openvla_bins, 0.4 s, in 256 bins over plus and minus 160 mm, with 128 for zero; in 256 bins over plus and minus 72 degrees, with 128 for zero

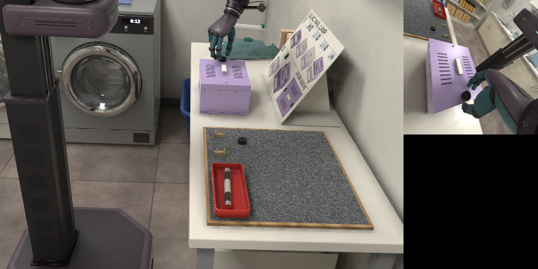R 73 -281 1589, -5 86 50, -64 36 -68, 41, tips 15 18 124, 23 74 125, 6 74 125, -10 41 60, -22 39 55. Base. Camera 685, 5 -86 -50

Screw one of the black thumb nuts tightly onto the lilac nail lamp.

128 128 128 132 53 84 105 128 128 128 128 128 128 128 128 128 128 127 131 128 128 129 128 128 128
